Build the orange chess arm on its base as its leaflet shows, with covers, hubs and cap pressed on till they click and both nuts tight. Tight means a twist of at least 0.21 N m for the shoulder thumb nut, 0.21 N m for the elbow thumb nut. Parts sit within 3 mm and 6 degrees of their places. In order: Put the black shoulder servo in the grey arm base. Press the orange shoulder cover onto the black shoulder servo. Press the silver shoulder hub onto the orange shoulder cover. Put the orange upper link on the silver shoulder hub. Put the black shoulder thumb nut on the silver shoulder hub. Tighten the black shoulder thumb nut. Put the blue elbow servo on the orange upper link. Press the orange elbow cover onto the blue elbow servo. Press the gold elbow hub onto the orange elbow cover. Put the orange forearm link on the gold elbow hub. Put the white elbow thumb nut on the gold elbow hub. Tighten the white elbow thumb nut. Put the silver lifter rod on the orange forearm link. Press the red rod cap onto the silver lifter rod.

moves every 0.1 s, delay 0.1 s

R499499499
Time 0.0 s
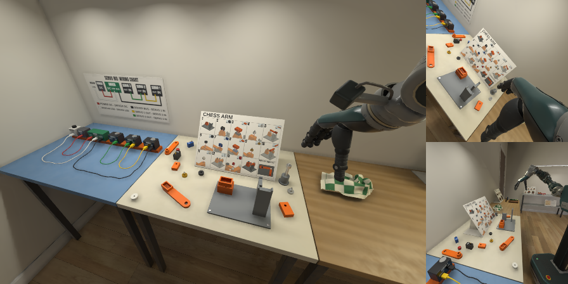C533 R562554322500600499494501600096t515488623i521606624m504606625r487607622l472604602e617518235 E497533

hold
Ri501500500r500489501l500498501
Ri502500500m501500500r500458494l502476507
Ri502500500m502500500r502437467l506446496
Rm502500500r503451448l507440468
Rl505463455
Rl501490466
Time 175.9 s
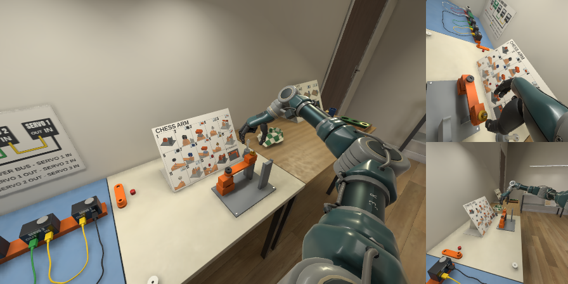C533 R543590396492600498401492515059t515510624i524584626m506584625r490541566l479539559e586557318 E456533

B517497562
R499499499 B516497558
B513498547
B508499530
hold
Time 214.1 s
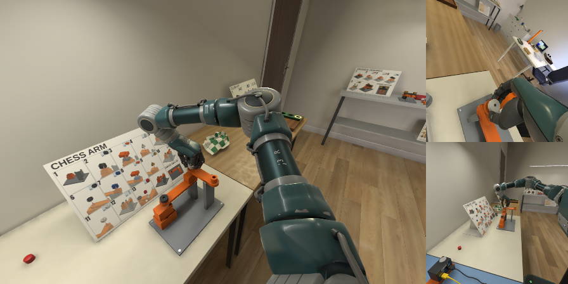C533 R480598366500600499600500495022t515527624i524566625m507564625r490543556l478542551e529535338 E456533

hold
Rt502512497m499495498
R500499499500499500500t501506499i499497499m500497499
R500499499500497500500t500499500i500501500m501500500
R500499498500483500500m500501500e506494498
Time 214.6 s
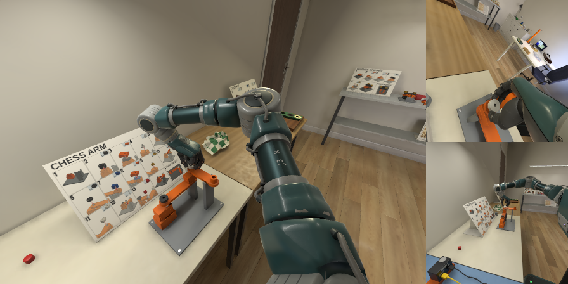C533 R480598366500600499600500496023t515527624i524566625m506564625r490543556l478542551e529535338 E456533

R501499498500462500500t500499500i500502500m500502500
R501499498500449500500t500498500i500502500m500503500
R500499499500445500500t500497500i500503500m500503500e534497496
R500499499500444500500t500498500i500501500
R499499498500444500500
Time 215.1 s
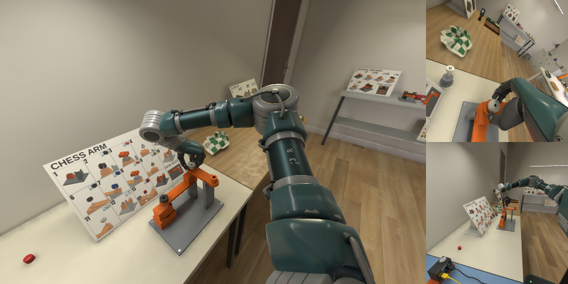C533 R480598366500600499575501566030t516523624i524570625m507568625r490543556l478542551e543533336 E456533

R500500498500444501500m500502500r500498502l500499501
R500500498500444501500m500502500r500497504l500500503
R500499498500445501500l500500503
R500499499500445501500i500501500r500500505l500499503
R500499499501447501500t499500500r500500504l501497504
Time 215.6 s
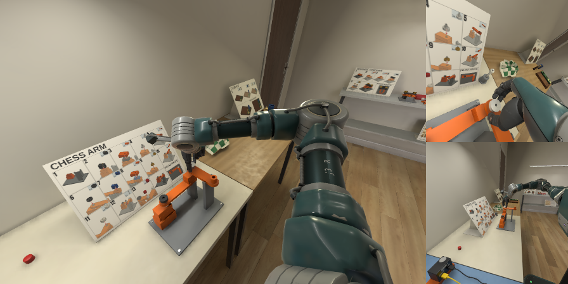C533 R480598366501600499484502599032t516523624i524569625m506570625r490540560l478542554e568544330 E456533

R501499499501450501500r500500502
R500500499500453501500r500500502l501499503
R500500500499456501500r500500502
R500499500499457501500r500500502l500500502
R500499500500457501500r500500502
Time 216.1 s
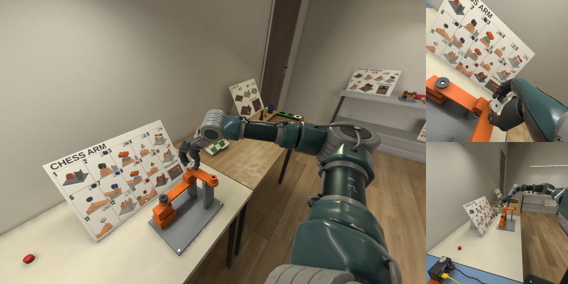C533 R480598366501600500418501557032t515523624i524570625m506570625r490540564l479539558e577551326 E456533

R500499499500456501500
R500499499499455500500
R500499499499452500500
R500500499500448500500
R500500498500445500500
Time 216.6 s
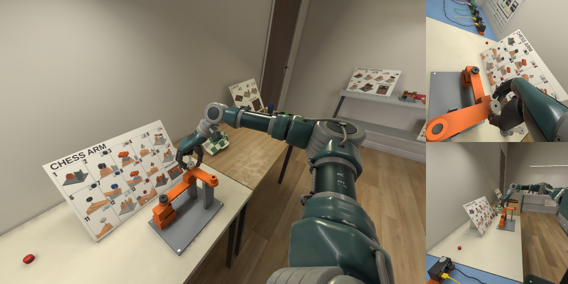C533 R480598366500600499402500479032t515523624i524570625m506570625r490540566l478539559e570549330 E456533

R499499498500444500500
R499499498500444500500
R500499498500444500500e447496514
R501500498500444499500e447492510
R501499499500444499500
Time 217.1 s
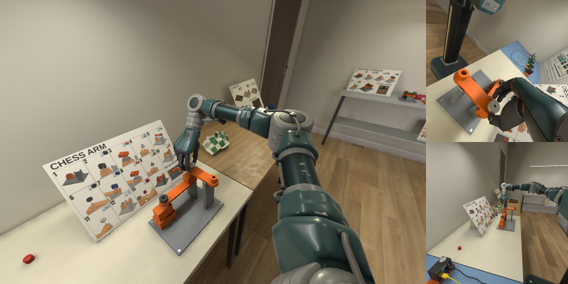C533 R480598366498600499465499406032t515523624i524570625m506570625r490540566l478539559e546547338 E456533

R500499499501444499500e458490502
R501499499501448499500e464480499
R501498499501466498500e477479496
hold
hold
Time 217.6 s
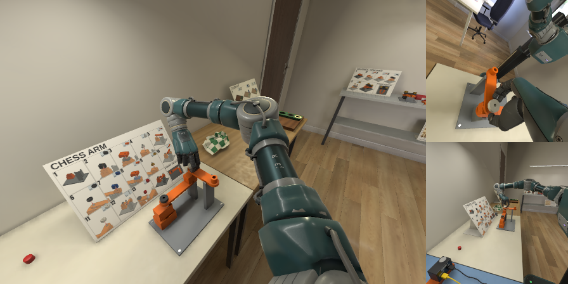C533 R480598366499600498552499414032t515523624i524570625m506570625r490540566l478539559e528539339 E456533

hold
R500500498500502500500t500503500i500498500m500497500
R500500498500503500500t500505500i500495500m500495500
R501500498501504500500t500505500m500495500
R501499498501505500500t500502500i500495500m500495500
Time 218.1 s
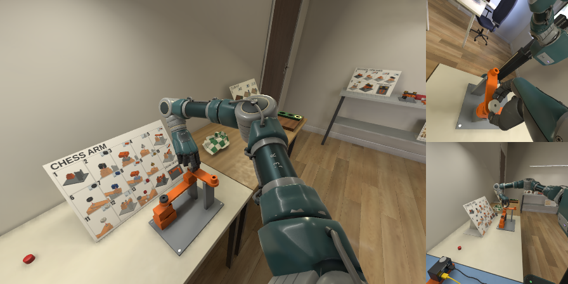C533 R480598366499600498550499413028t515525624i524568625m506567625r490540566l478539559e528539339 E456533

R501499498500510500500t501503499i499500500m500499499
R500500498500517500500t501509498i499498499m500497498r500500498l501501499
R500500499500531500500t502515496i499496498m500495497r500500497l501500497e514504500
R500499499500545500500i499494498m500494498r500500497l501500497
R501499499500553500500t502513497m499493498r500500497l501500497e537504497
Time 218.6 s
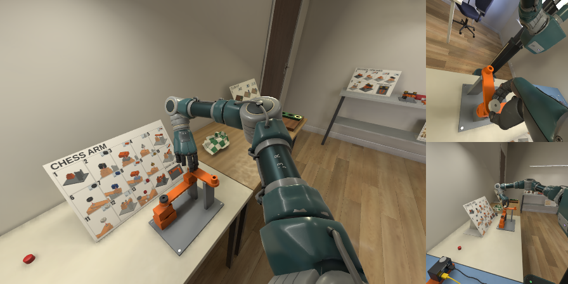C533 R480598366500600499524499403023t514528624i524566625m507565625r490540564l479539558e532540339 E456533

R501499498500554500500i499493499r500500497
R500499498500554500500r500500497l500500498
R500499498501555501500r500500497l500500498
R500499499501555501500
R500499499501554501500i499494498r500501497l500501498
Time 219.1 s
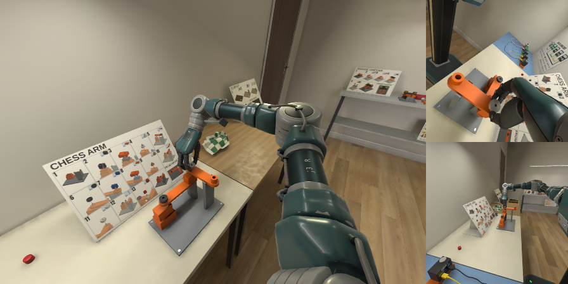C533 R480598366500600499434500425022t514528624i524565625m506565625r490540560l479539554e555543336 E456533

R500499499500552501500
R500499498501550501500
R500499498501547500500r499501499l500501499
R499499498501544500500
R499499498500543501500
